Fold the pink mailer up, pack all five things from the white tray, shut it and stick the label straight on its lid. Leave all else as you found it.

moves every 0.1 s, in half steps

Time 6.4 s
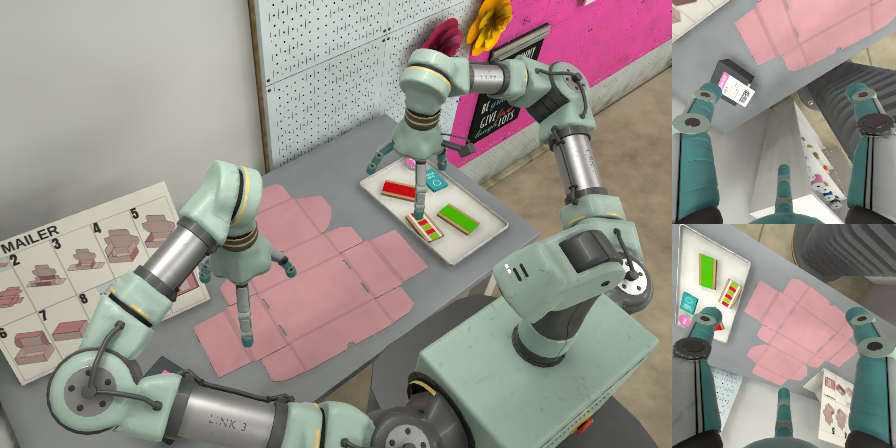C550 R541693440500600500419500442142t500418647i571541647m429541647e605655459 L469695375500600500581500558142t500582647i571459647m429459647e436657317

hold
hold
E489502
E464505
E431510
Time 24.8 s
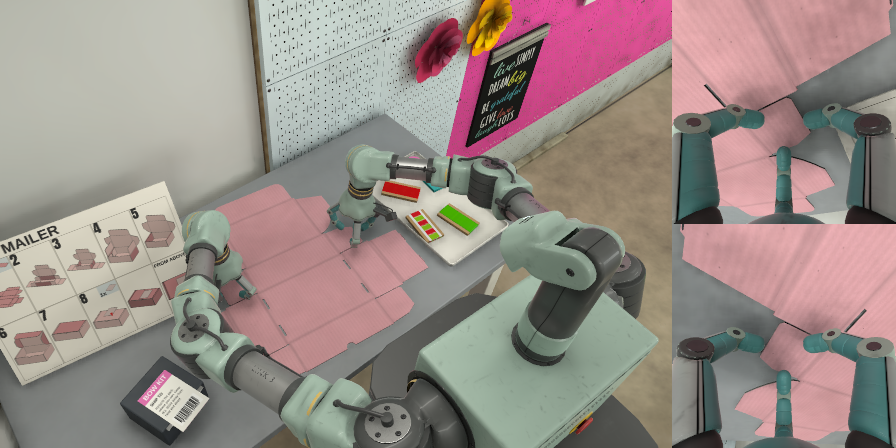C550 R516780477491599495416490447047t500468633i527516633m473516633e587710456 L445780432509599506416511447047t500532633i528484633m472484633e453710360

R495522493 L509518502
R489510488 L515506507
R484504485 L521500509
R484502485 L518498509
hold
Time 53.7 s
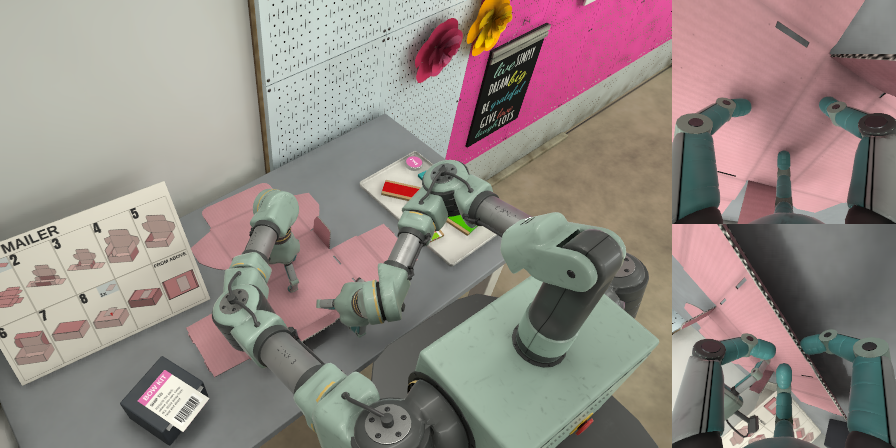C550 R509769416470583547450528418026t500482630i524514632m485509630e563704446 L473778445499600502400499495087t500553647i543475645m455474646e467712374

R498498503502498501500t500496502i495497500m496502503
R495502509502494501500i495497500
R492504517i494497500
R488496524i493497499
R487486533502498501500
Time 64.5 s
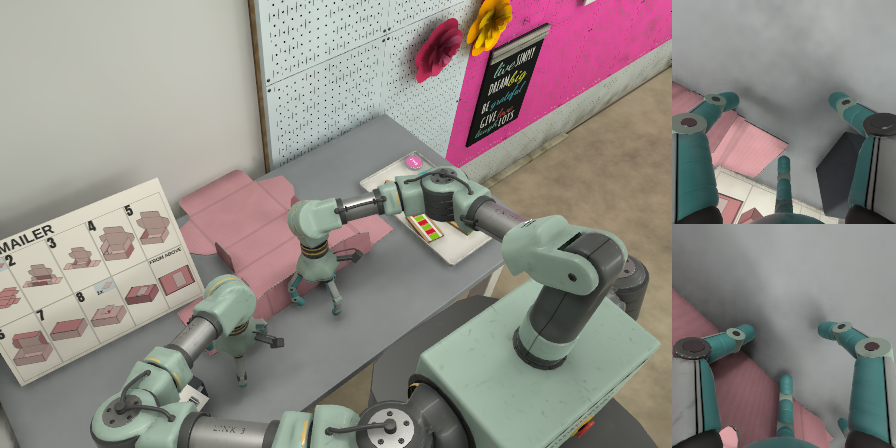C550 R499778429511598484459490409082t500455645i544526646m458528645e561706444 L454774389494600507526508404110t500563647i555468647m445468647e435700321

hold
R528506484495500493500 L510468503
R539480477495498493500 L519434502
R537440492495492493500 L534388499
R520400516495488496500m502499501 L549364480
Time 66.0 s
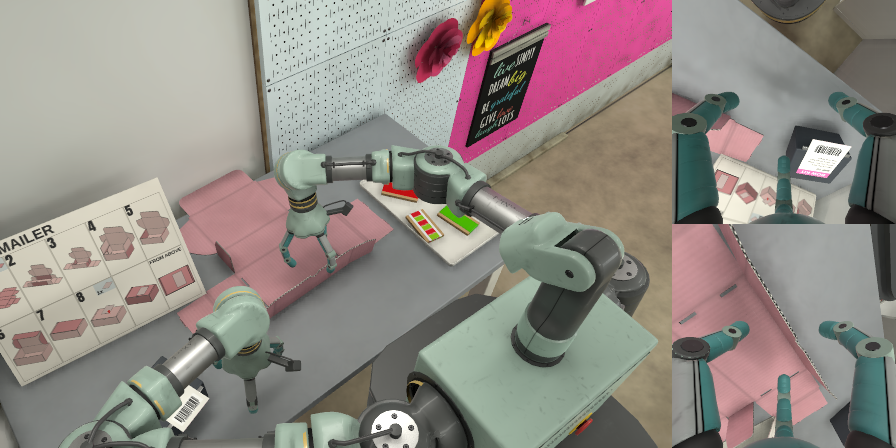C550 R494757442516597482466488407088t500448647i545526646m455526647e555692443 L465752367496600506520507402110t500563647i555468647m445468647e433685303

hold
hold
R504498498 L504498498
R507498498
hold
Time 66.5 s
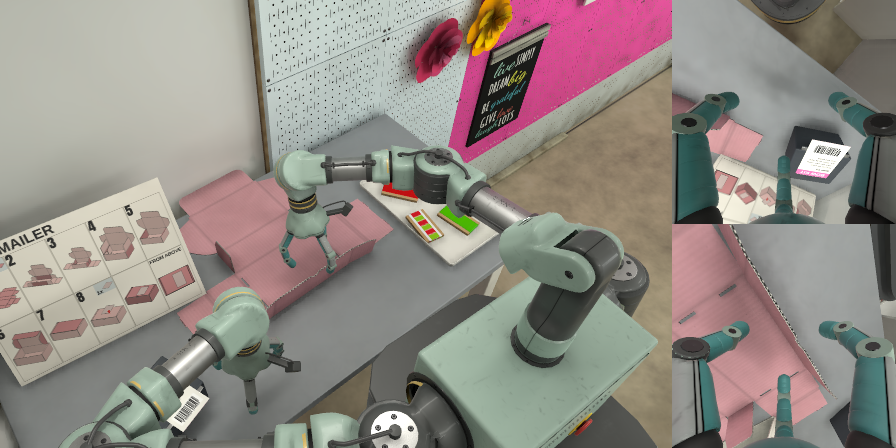C550 R494757442516597482466488407088t500448647i545526646m455526647e555692443 L465752367496600506520507402110t500563647i555468647m445468647e433685303

hold
hold
hold
R491538485
R480582474
R479616468
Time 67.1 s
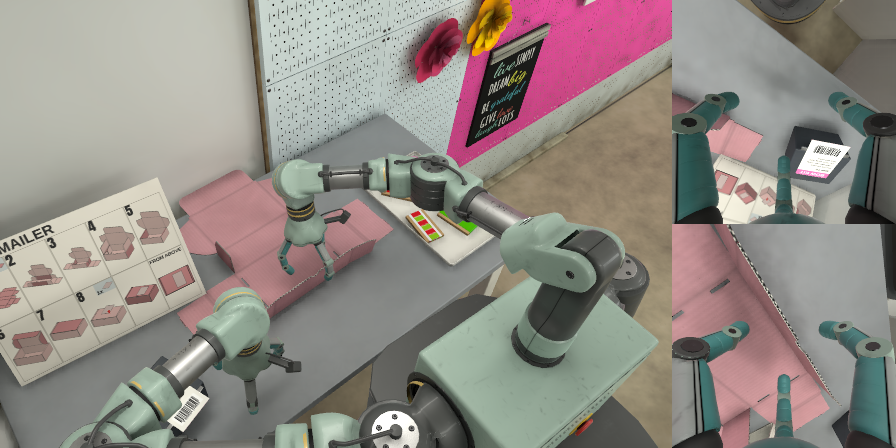C550 R493762440516597482466488407088t500448647i545526646m455526647e553695442 L465752366496600506520507402110t500563647i555468647m445468647e433685303

R488620470
R503592474 L501496498
R513554474 L503496500
R522524469e515512510
R531516458500502500500
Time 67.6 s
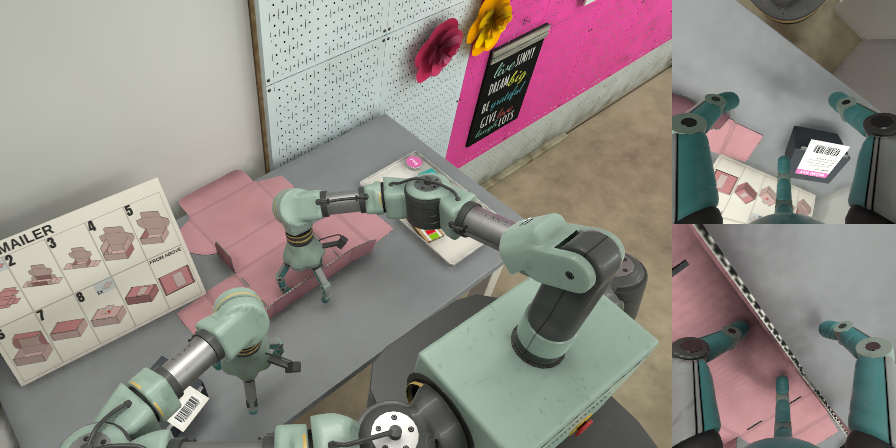C550 R492777435514598483466489407090t500448647i545526646m451524646e552705438 L465751366496600506520507402110t500563647i555468647m445468647e433685303

R534514448500502497500m502502501
R535512443498504496500
R534512438m504503501
R534514432497504495500
R535514431497504495500m505504501
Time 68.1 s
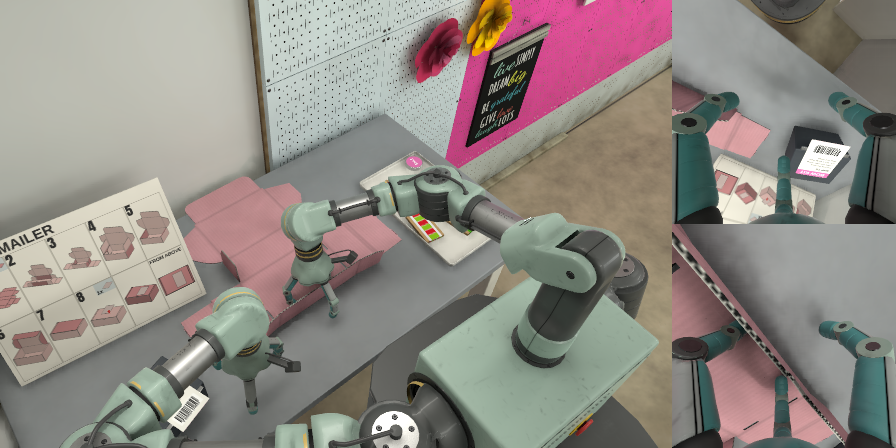C550 R497777424512598484463489408090t500446646i545526646m452523646e557704443 L465752367496600506520507402110t500563647i555468647m445468647e433685303

R536516429497504495500t500502500
R538516430497504495500m506505502
R536514432495504493500m506506502
R533514437t500503500
R528516443495502493500m507507502
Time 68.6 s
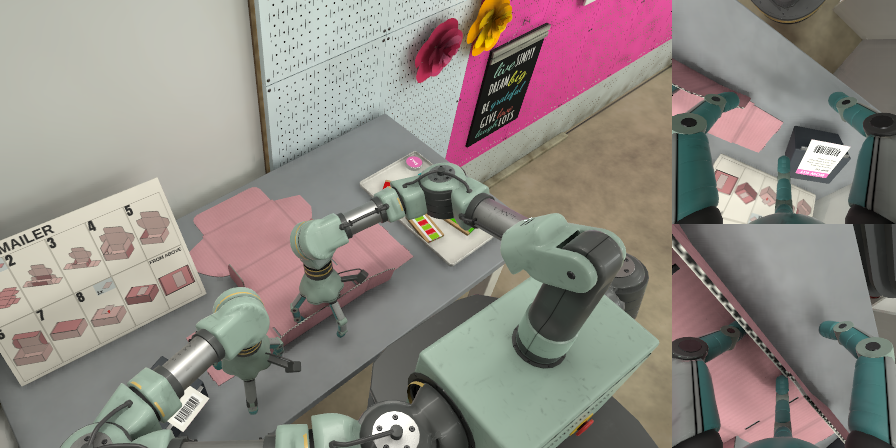C550 R501777414512598483460489409090t500447646i545526646m453524646e560704444 L465752366496600506520507402110t500563647i555468647m445468647e433685303

R525516453
R520516465495500493500m507507502
R513512487t500503501
R505510507
R503510512
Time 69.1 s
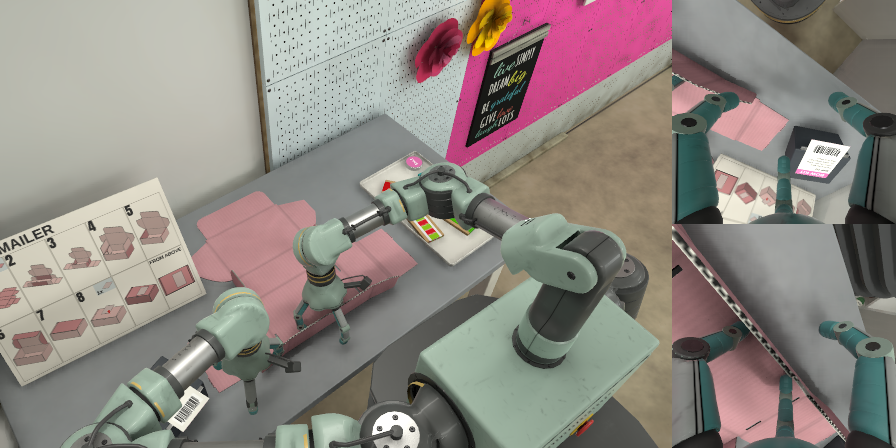C550 R503777410512598482459489410088t500450647i545526646m456530647e560704445 L465752366496600506520507402110t500563647i555468647m445468647e433685303

hold
Rt500499500
Rt500497500m503501500
Rm502500500
Rt500496500m501499500
R508510503t500495500m500498500 L503504500
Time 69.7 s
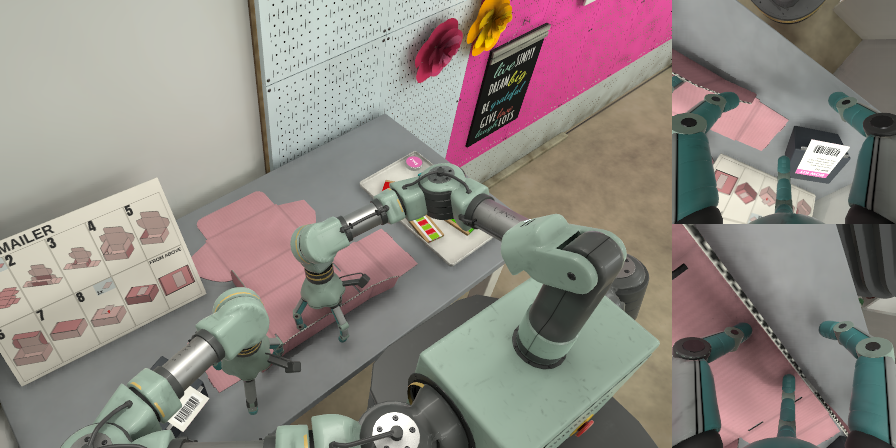C550 R502777411513597482459489410086t500451646i545526646m459532647e559704444 L465752366496600506520507402110t500563647i555468647m445468647e433685303

R512508530t500494501 L502540507
R516506557498496499500t500494501m499497501 L504584514500498500500
R509508566t500492501m499495501 L503616518
R499512558t500490501m497495501 L503624518
R494518539t500490501m496494500 L504592511502498501500
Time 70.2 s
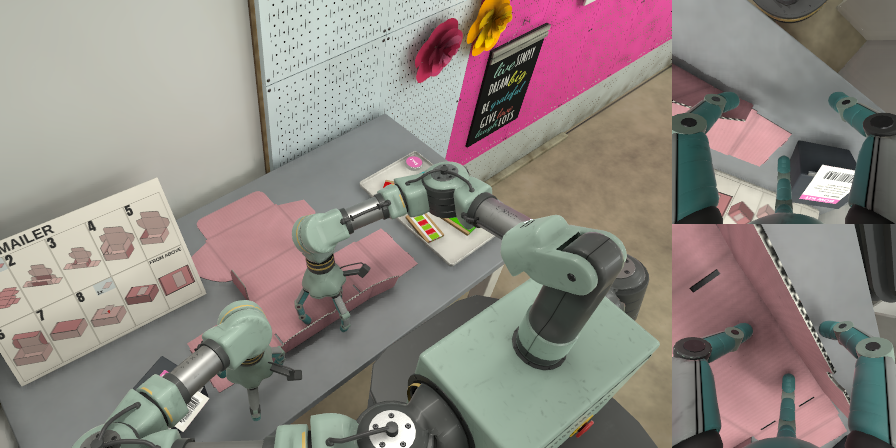C550 R503777417513597482460488409085t500452646i545526646m459531647e561704446 L465764368496600506521506402110t500563647i555468647m445468647e433694306

R496526525t500489501 L502552504
R502532514t500488501m494494500
R505538509t500488501m493494501
Rt500488501m492494501
R507538511t500487501m491494501
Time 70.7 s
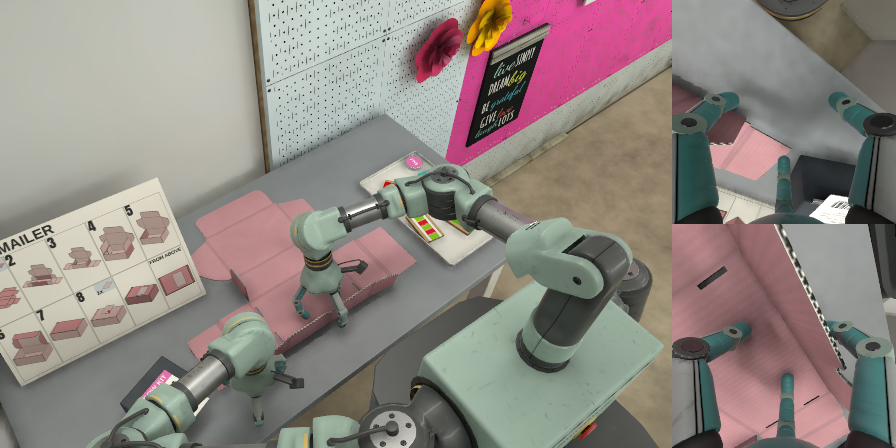C550 R502777420513598483460490409085t500451646i545526646m460529646e560704445 L465773369495600506522507403110t500563647i555468647m445468647e434698307

Rt500487501m490494501 L499500504
Rt500486501m489494501
Rt500486501m488493501
Rt500485501m487493501
Rm486493501
Rt500485501m485493501
Rt500485501m484493501 L498500506
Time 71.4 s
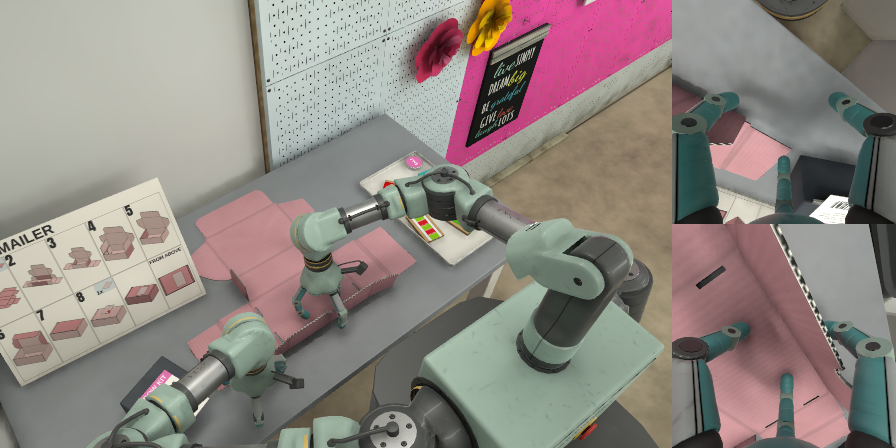C550 R501777420513598484460490409085t500449646i545526646m460528646e560704445 L465773369495600507522507403110t500563647i555468647m445468647e434698307

Rt500485501m483492501 L495500509
Rt500493501i496498500m495494501
Rt500500501i492495500m502493501
Rt500502500i490494499m505493500
Rt500504501i494497500m503492501
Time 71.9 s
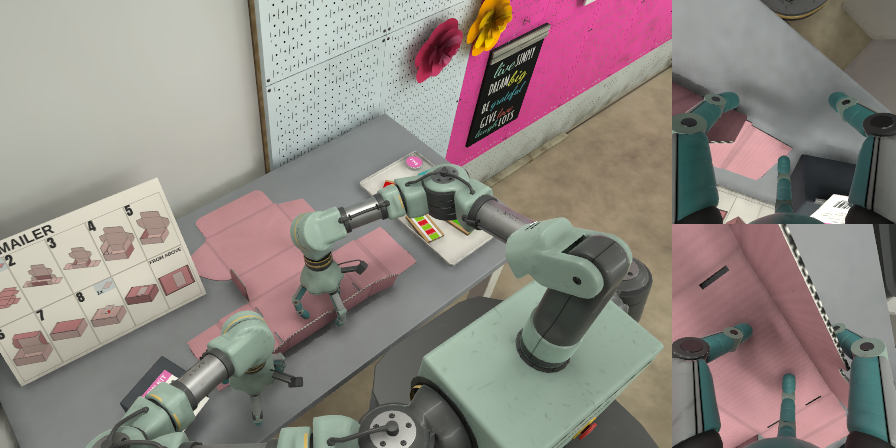C550 R501778421513598484459491409077t500453645i537521646m462531645e560704445 L465773370495600506522507403110t500563647i555468647m445468647e434698307

Rt500501501i500501500m500492501
Rt500504501i494497496m509486493 L500500503
Ri495497497m508486494
Rt500500502i496497497m505489494 L498500506
Ri500499499m501498498 L492504514498498499500
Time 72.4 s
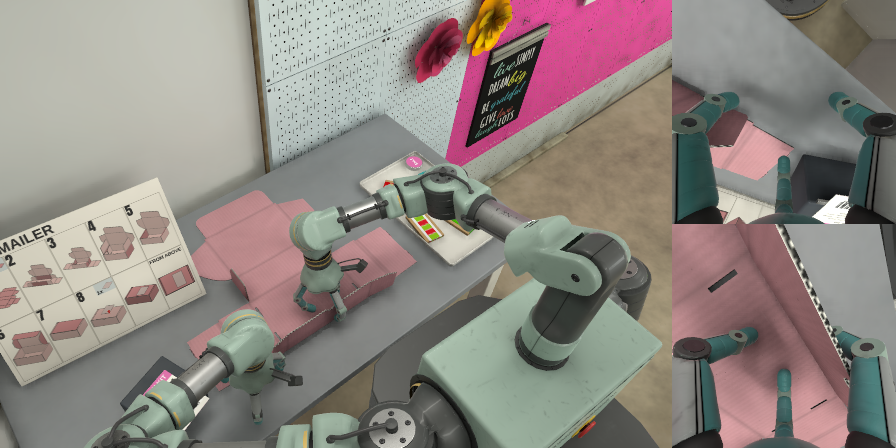C550 R502779422514598486459493409060t500459643i533520643m470517639e560704444 L465774370495600506522507403110t500563647i555468647m445468647e434699308

Rm499500500 L484506523
Rt500496503i501500500 L478508531
L473506537500504500500
L464502548501512498500
Rm499501500 L457502560501524496500
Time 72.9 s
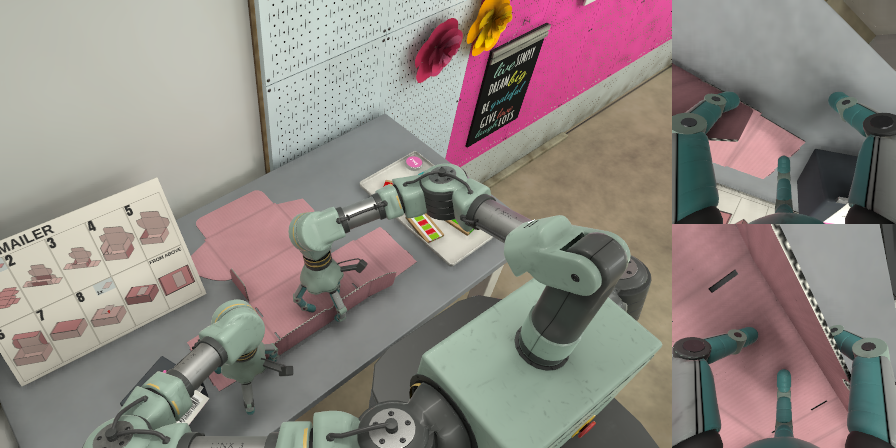C550 R502779422515598486459494409061t500459643i534520643m469518639e560704444 L460775376496600506520507402110t500563647i555468647m445468647e434699311

Rt500489503i510506504m491505505 L455504576502532494500
Rt500495504i505503504m492505508 L463506591502540491500
Rt500487504i509505503m487507507 L481504600499542492500
Rt500486504m487509506 L502502604496544492500
Rt500485503m485513505 L526502605495544493500i501489500
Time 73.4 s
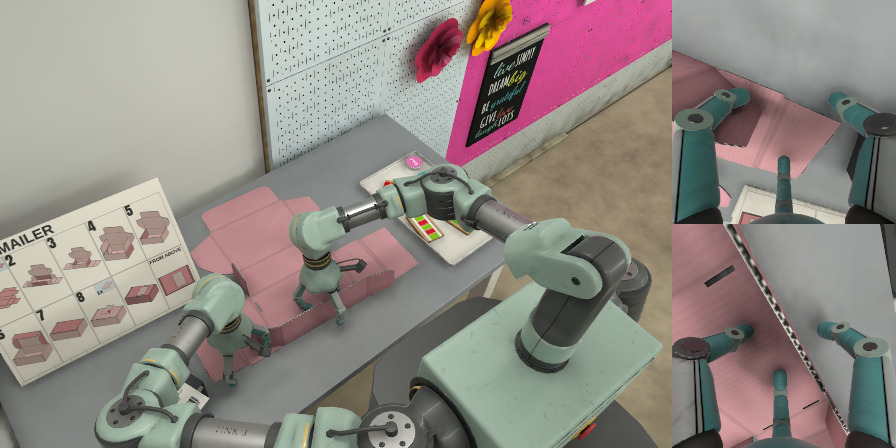C550 R501778422513598486459493409076t500452646i544525647m463515644e560704444 L454776392504600506491506401105t500563647i552481647m445468647e435701322

Rt500486502m483515504 L547500599492542494500i503485499
Rm482516504 L564498587491540498500i505482498
Rt500490501m481520503 L573496571490538500500i505480498
R513536490488496496500m481524503 L576496553490534500500i507478497
R509536489t500499502m479527503 L580496538490528503500i509477496
